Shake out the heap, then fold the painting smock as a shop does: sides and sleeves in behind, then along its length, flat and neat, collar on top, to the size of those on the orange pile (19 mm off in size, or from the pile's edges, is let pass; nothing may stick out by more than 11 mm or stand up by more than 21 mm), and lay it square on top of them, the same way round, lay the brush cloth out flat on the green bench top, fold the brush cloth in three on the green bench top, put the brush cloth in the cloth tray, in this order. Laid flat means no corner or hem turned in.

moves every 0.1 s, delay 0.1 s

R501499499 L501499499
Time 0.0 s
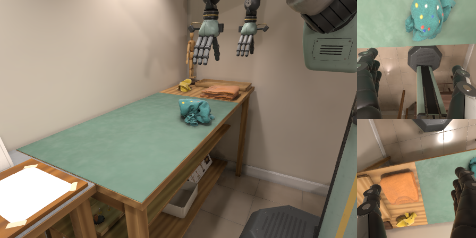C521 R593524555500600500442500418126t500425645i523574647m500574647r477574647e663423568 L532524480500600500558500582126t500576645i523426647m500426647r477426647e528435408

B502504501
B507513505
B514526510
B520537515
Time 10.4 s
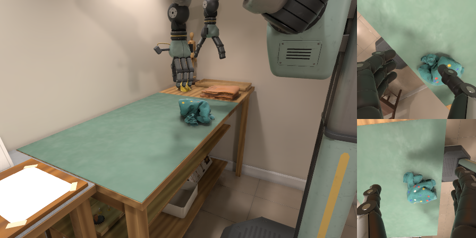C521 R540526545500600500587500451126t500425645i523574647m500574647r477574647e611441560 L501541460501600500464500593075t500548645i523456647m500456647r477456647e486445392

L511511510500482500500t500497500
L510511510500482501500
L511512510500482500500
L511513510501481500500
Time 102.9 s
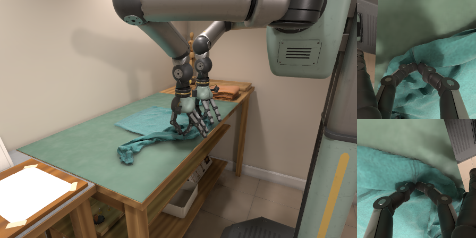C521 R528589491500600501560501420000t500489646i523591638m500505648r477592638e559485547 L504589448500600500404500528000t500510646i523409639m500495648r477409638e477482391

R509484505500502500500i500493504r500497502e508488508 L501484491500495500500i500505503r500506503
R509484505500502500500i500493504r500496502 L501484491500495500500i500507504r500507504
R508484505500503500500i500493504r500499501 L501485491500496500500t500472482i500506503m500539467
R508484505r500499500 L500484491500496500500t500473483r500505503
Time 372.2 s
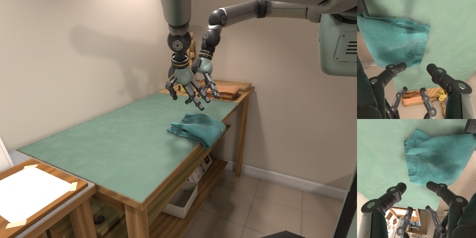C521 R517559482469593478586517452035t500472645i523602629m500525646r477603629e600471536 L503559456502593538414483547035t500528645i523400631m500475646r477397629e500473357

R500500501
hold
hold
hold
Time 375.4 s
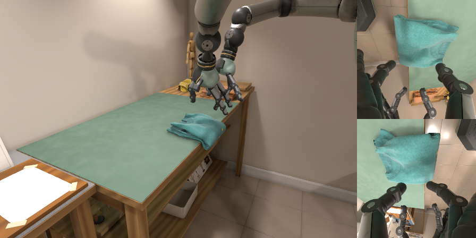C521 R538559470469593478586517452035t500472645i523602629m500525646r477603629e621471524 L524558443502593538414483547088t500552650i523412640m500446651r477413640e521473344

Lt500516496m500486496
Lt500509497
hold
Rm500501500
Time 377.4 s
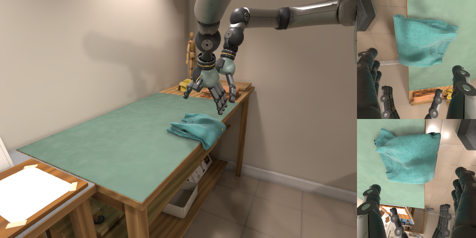C521 R538558470469593478586517452126t500424645i523574646m500574647r477574647e622485525 L524558444502593538414483547126t500576645i523425646m500426646r477426647e521474344

R504502497502500502500t500503500i500496500m500497500r500497500e502521498 L505502497501500503500t500496500i500504500m500503500r500503500
R512507494506501507500t500507500i500493500m500493500r500493500 L512506493503499508500t500493500i500507500m500507500r500507500
R518510491509501511500t500510500i500490500m500491500r500490500 L518509490504499512500t500490500i500510500m500510500r500510500
R522512489509501511500t500511500i500490500m500490500r500490500 L522510489504499514500t500490500i500510500m500511500r500510500
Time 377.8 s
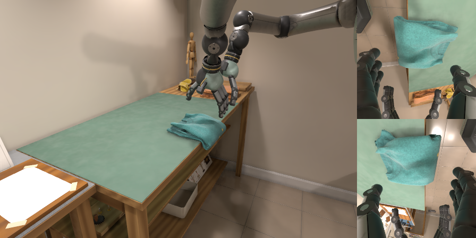C521 R540560469465592482585523453126t500427645i523570647m500570647r477571647e624494525 L526560442497592540414477546125t500572645i523430647m500429647r477429647e521474342

R520510489509501511500t500510500i500490500m500490500r500490500 L521509490505499514500t500490500i500510500m500510500r500510500
R519511489509501511500t500508500i500489500m500490500r500490500e507509502 L520512490505499514500t500492500i500510500m500511500r500510500e500509501
R518511489509501512500t500506500i500495500m500497500r500496500 L519512490504499514500t500494500i500504500m500504500r500504500
R518511489509501512500t500506500i500495500m500497500r500496500 L520512490504499514500t500494500i500505500m500504500r500504500
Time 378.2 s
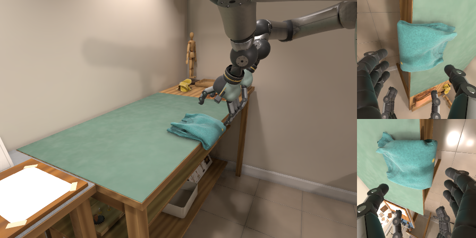C521 R549566464447585497577546457099t500440646i523556647m500557647r477557647e629498526 L535565437475585546422454542098t500560646i523443647m500444647r477443647e521478341

R516513489508501511500t500502500i500499500m500500499r500499500 L518513492505499513500t500502500i500502500r500501500
R513516489507500512500t500507501i500493500m500494500r500493500 L514516494507500513500t500492501i500508500m500508500r500508500
R510517491506499511500t500498499i500499500m500500499r500499500e521519503 L510517495506501511500t500501499i500501500m500501500r500501500e502523495
R507512495504500508500t500501499m500498500r500499500e516505505 L506512497504500508500t500497499r500501500
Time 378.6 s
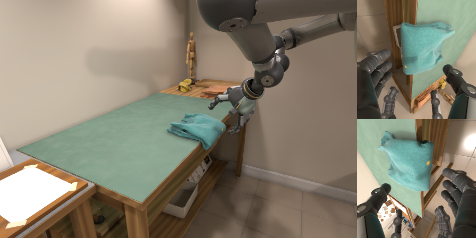C521 R555572460434574507568564463092t500445646i523552647m500554647r477553647e632507525 L542572434459575553432437538090t500557646i523448647m500449647r477448647e521487343

R505508498503500506500t500504500i500498500m500497500r500497500 L505508498503500506500t500495499i500502500m500501500r500502500
R503506496502500505500t500516500i500492500m500491500r500491500 L506508499503500504500t500485500i500508500m500508500r500508500
R503507493502499505500t500501500i500501500m500499500r500501500 L507508500503500504500t500499500i500499500m500499500r500499500
R503506498502500505500m500502500r500503500e478477498 L503506497503500505500
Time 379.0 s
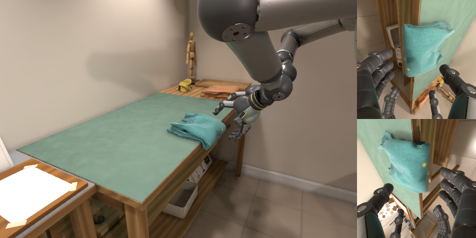C521 R557577458428568510562571466081t500451646i523548647m500549647r477548647e637508527 L544577434453568556438429534080t500549645i523452647m500452647r477452647e522491343

R502506497501500505500e467478491 L500504497503500504500e499476530
R503506497502500505500e455480482 L500503499502500503500e501485525
R503505501503500505500e458490479 L501503498
R501505499502500506500e481520483 L500500498501500501500
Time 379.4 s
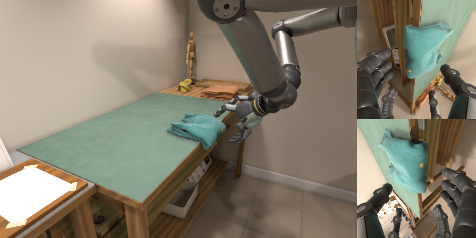C521 R558580457423563512557576469089t500446645i523552647m500552647r477552647e623498523 L544579433450564558442425533089t500554645i523447647m500447647r477447647e521483355

R503506499502501506500e501546486 Le501497505
R506506504503502504500e508543489
R505502504 Le500500499
hold
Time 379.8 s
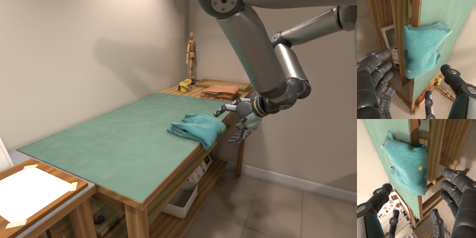C521 R559582458420558514553580471089t500446645i523553647m500552647r477552647e620510517 L544579433449564558442425532089t500554645i523447647m500447647r477447647e522481358

R500499499
hold
hold
hold
Le499509489
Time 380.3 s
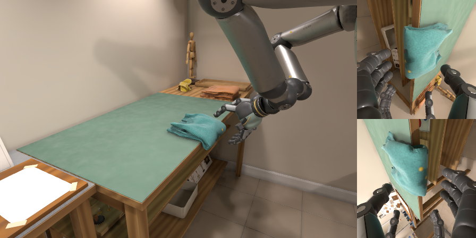C521 R559582458420558515552580471089t500446645i523553647m500552647r477552647e620512517 L544579433449564558442425532089t500554645i523447647m500447647r477447647e522481359

Le498518480
Le499521477
Le500521479
Le501522479
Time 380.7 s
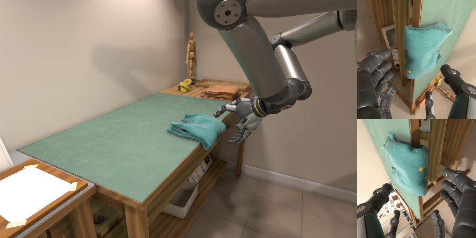C521 R559582458420557515552580471089t500446645i523553647m500552647r477552647e620511517 L544579433449564558442425532089t500554645i523447647m500447647r477447647e521487352

L501499500e503522479
Le504523479
Le506523480
Le507524480
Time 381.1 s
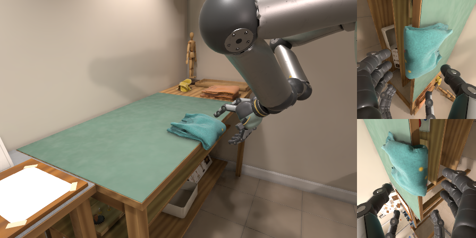C521 R559582458420558515552580471089t500446645i523553647m500552647r477552647e620512517 L544579433449564558442425532089t500554645i523447647m500447647r477447647e523497342

Le509524481
Le510525480
Le511525481
Le513525482
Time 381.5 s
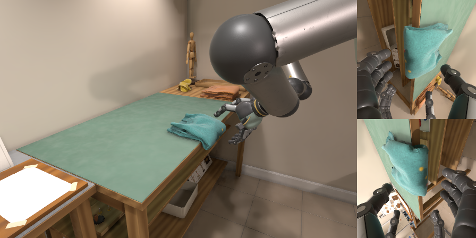C521 R559582458420557515552580471089t500446645i523553647m500552647r477552647e620511517 L544579433449564558442425532089t500554645i523447647m500447647r477447647e526507334

Le514524483
Le515524484
Le517524484
Le518524485
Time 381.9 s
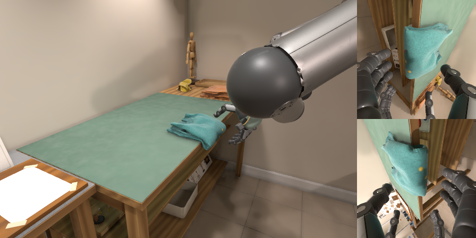C521 R559582458420558515552580471089t500446645i523553647m500552647r477552647e620512517 L544579433449564558442425532089t500554645i523447647m500447647r477447647e532518326

Le518523487
Le520522488
Le521522489
Le522521490
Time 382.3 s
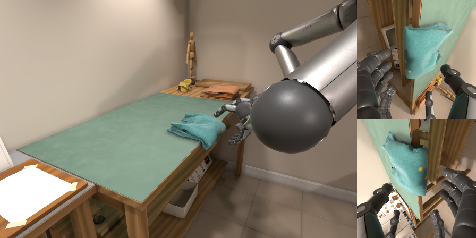C521 R559582458420558515552580471089t500446645i523553647m500552647r477552647e620512517 L544579433449564558442425532089t500554645i523447647m500447647r477447647e541528320

Le523521491
Le524521492
R501504500501500501500e505509499 L501505500501500502500e519517496
R499511501501500503500e512518499 L499514501503500504500
